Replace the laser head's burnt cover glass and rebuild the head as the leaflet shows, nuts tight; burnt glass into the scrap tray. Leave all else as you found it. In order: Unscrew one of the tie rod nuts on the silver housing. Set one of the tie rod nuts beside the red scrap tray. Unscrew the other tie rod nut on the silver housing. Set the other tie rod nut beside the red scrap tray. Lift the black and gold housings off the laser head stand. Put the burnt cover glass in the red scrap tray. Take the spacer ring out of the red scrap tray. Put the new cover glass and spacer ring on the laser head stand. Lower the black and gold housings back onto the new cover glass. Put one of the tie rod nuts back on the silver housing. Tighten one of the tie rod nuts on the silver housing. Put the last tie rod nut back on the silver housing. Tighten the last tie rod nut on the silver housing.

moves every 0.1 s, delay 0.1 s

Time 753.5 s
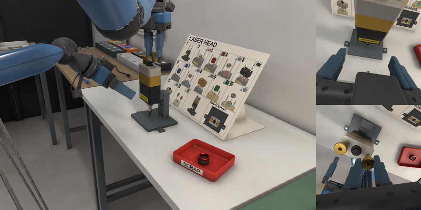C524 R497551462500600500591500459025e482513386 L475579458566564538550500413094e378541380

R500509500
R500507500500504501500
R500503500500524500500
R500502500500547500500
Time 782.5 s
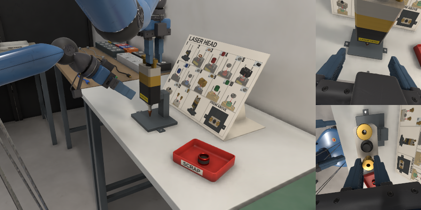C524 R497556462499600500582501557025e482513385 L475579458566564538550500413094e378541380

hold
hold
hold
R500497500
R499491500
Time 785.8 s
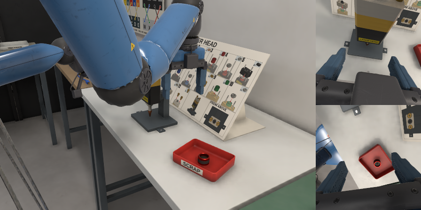C524 R519570426500600500593500537094e487534357 L475579458566564538550500413094e378541380

done
